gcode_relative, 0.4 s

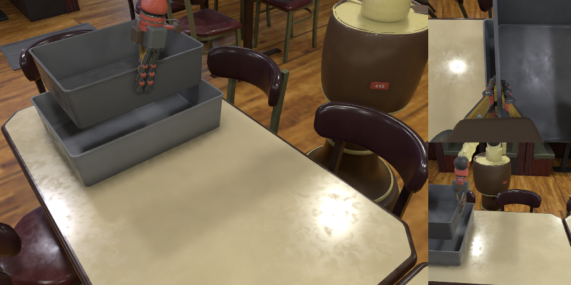R 564 -735 985, 13 -24 -96, -71 -70 8, 3. Camera 1503 -366 1550, -77 -14 -62, -15 99 -3

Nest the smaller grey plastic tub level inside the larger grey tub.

G91 G1 X1.4 Y1.4 Z-73.3 A0.0 B0.0 C0.0 S0.0
